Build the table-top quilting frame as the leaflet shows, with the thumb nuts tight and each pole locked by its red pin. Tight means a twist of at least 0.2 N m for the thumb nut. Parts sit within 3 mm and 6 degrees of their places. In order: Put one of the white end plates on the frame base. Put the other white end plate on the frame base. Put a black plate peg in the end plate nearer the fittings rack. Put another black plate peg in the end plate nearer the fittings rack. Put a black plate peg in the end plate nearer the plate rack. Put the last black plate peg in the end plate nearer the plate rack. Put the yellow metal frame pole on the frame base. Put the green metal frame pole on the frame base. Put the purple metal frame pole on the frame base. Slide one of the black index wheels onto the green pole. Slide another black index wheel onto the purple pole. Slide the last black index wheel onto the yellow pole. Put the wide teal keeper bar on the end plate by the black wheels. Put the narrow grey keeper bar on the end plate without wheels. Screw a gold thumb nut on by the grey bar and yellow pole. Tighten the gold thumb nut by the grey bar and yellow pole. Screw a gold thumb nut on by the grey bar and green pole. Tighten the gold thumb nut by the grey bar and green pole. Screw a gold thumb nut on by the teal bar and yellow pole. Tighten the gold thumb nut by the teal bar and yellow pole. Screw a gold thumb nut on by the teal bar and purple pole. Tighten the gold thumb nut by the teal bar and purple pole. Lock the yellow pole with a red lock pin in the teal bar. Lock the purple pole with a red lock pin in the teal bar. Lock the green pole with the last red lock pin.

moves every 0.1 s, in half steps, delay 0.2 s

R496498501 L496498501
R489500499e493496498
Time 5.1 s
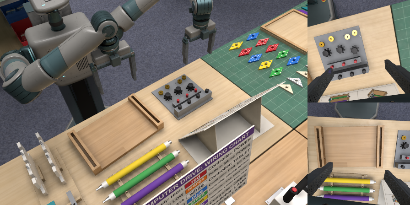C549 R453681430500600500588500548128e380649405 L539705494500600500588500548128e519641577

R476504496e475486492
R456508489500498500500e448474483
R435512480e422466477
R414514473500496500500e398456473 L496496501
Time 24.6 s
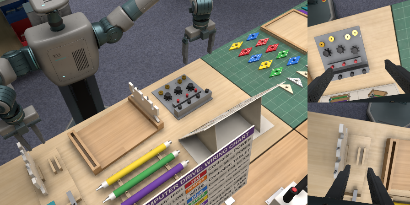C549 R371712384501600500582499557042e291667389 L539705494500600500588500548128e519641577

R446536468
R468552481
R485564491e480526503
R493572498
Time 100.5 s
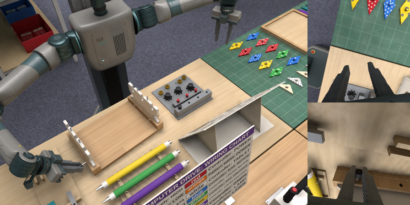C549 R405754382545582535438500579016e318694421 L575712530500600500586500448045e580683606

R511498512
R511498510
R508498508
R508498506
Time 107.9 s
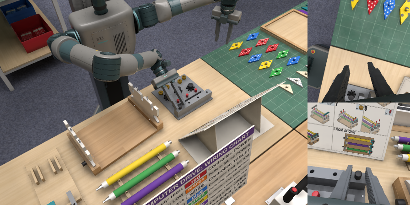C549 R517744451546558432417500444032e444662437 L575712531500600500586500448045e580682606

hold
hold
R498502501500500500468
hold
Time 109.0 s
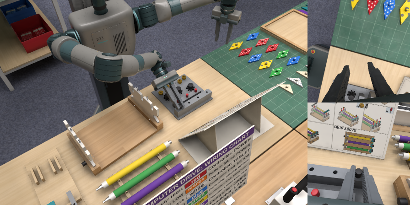C549 R517746451546557431417500445016e445663438 L575712531500600500586500448045e580682606

R498444501
R496438501
R496440501e480460503
R494440502
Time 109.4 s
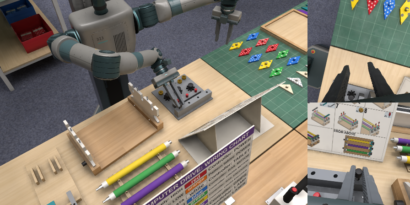C549 R517740451545558432417500444016e443659438 L575712531500600500586500448045e580682606

R492440500502502499500
R486436502504504499500
R478430502508506498500e466456494
R465418499512508497500
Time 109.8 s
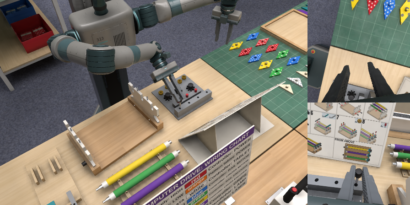C549 R517731451546557432417500444016e440652438 L575712531500600500586500448045e580683606

R456408497516510498500
R449404495518512497500
R446406491520514497500e426450484
R440418485522516496500
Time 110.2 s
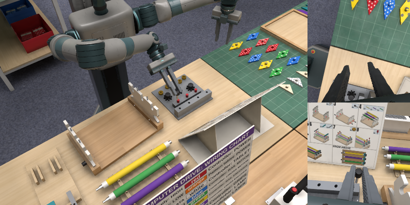C549 R513718451544561434415505448016e432644436 L575712531500600500586500448045e580683606

R432436478526520495500
R422458471530522494500
R416474462534524495500
R412484455536524495500
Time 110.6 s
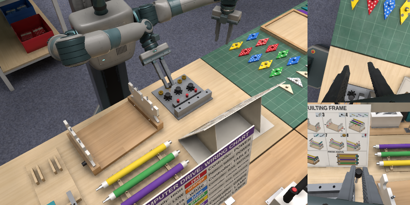C549 R503704449539568438411512457016e418637432 L575712531500600500586500448045e580683606

R409490453536524495500e390522450
R409492453536526495500
R408492456536526495500
R406494456536526495500
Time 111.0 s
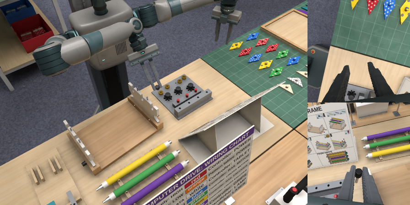C549 R489701441534579448406522473016e401639423 L575712530500600500586500448045e580683606

R402498457533524493500
R396502459533524493500e376540474
R393504462534524495500
R390504465534522495500
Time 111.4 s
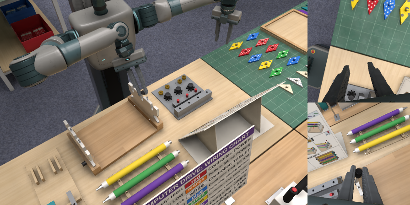C549 R474700434530587460405529492016e381645417 L575712531500600500586500448045e580683606

R390508467534522495500
R390510467532522496500
R392508466532524496500
R392508464532524496500e381550519
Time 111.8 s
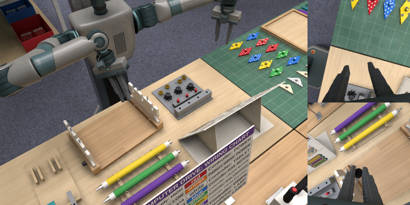C549 R457701427529592474406532510016e359652414 L575712531500600500586500448045e580683606

R392506464534524495500
R392506464533522493500
R391506462533522493500
R391506462531522494500
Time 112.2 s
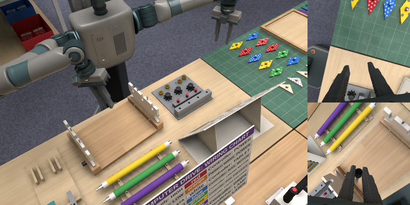C549 R439703421529595488409531529016e339661416 L575712531500600500586500448045e580683606

R389506461532522496500
R392504460532522496500e417538540
R394504459534522495500
R397506461534524495500
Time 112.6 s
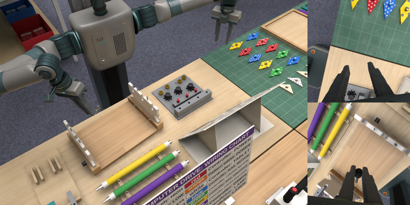C549 R421704415532595503415527545016e321670422 L575712530500600500586500448045e580683606

R395508461532524496500
R393508464532524496500
R394506466532522496500
R393504468532522496500
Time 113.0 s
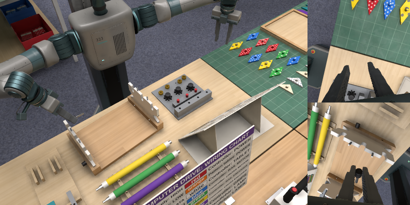C549 R404705408536592517423519561016e309676429 L575712530500600500586500448045e580683606

R394504467532522496500
R403512469530520496500
R419526474526518495500
R446554483516512498500
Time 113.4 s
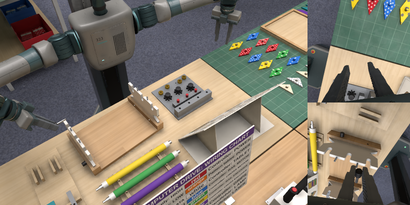C549 R387706401541586528432508573016e301681435 L575712530500600500586500448045e580683606

R473582491508506500500
R491602498
R499612502
R501614504e487518514
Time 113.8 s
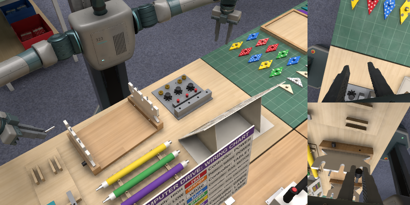C549 R376714398545582535438500579016e297685438 L575712530500600500586500448045e580683606

R503610505
R503598505
R505586505
R505570505
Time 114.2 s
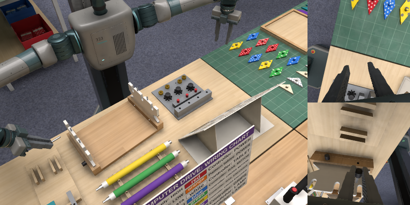C549 R376732398545582536438500579016e295689441 L575712530500600500586500448045e580682606

R506558507
R508548508
R511542512
R511536512
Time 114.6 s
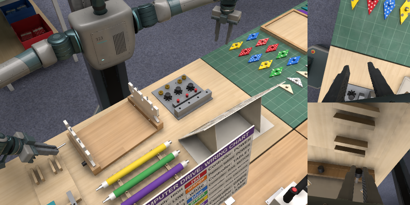C549 R377746398545582536438500579016e294691441 L575712530500600500586500448045e580682606

R509528510
R504516507
R501506504
hold
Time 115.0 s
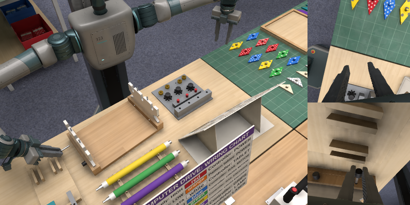C549 R379753400545582535438500579016e294693441 L575712530500600500586500448045e580682606

hold
hold
R504498507
R509496510
R511496512
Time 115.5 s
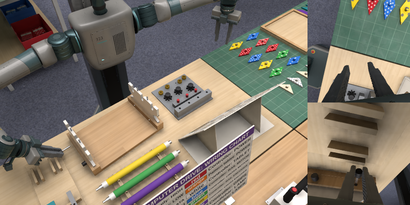C549 R379754400545582535438500579016e294693441 L575712530500600500586500448045e580682606

R511498512
hold
hold
hold
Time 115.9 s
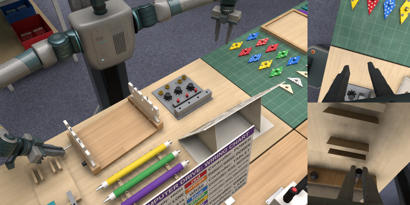C549 R381753402545582535438500579016e294693441 L575712530500600500586500448045e580682606

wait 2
R501496504
R503496505
R506494507
R508496508
R508496508
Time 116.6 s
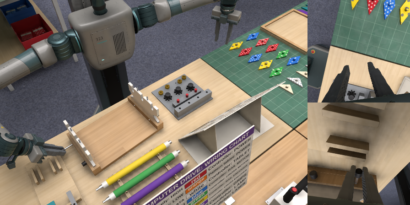C549 R382753402545582535438500579016e294693441 L575712530500600500586500448045e580682606

R508496508
R506496507501500498500
hold
hold
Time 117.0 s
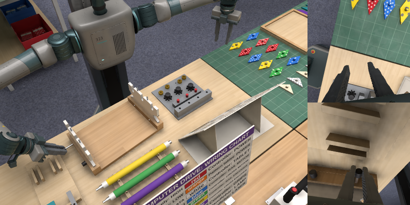C549 R383753403545582535439500579016e294693441 L575712530500600500586500448045e580682606

hold
R503496505
R506496509
R509496510
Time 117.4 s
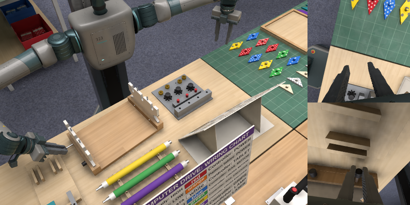C549 R383753403545582535439500579016e294693441 L575712530500600500586500448045e580682606

R509496510
R509496510
R509496510
R506496509
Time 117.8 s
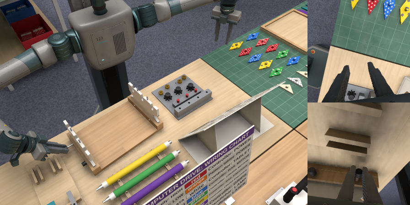C549 R385753405545582535439500579016e294693441 L575712530500600500586500448045e580682606

hold
hold
hold
R506496507
R511496510
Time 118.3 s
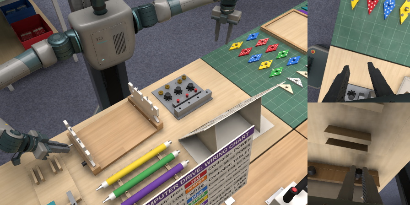C549 R386753405545582535439500579016e294693441 L575712530500600500586500448045e580682606

R513496511
R513496511
R513496511
R511494512
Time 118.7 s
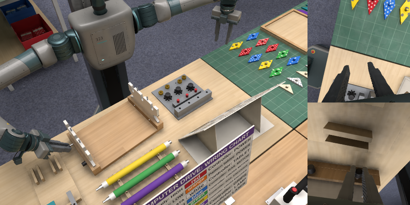C549 R387753406545582535439500579016e294693441 L575712530500600500586500448045e580682606

R511494510
R508494508
R508494508
R506494507
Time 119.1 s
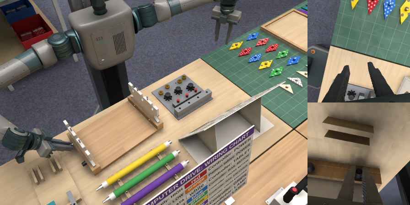C549 R389753408545582535439500579016e295693440 L575712530500600500586500448045e580682606

hold
hold
R501494504
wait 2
R501496504500500500516
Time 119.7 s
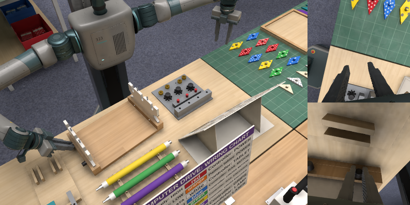C549 R390753408545582535439500579016e295693440 L575712530500600500586500448045e580682606

R499496502
hold
R499498502
hold
hold
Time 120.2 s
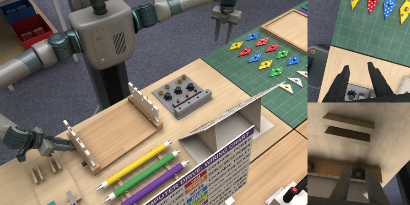C549 R390753409545582535439500579032e295693440 L575712531500600500586500448045e580682606

R495488497
R490474494
R484452488
R481436482499500502500
R482418480495500505500
